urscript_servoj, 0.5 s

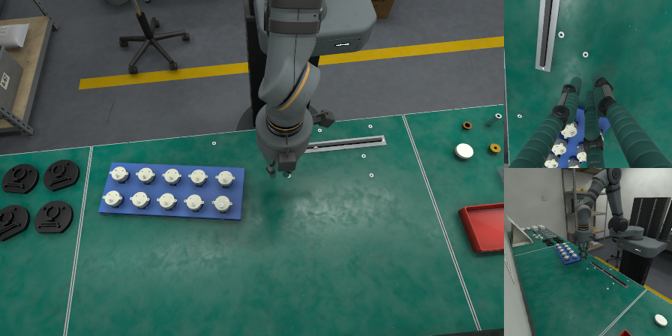R joints 16 -4 13 133 -11 39 11, 466 -98 877, 1 -1 -100, 54 84 0, 20. Torso joints 695. Base. Camera 754 -163 1528, -42 0 -91, 10 99 -4
servoj([0.2802, -0.0742, 0.2239, 2.3178, -0.1855, 0.6871, 0.1915])
rq_move(215)
set_torso([0.695])
set_base([0.000, 0.000, 0.0000])

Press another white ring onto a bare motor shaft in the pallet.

servoj([0.2134, -0.0650, 0.3589, 2.4554, -0.0986, 0.3785, 0.3270])
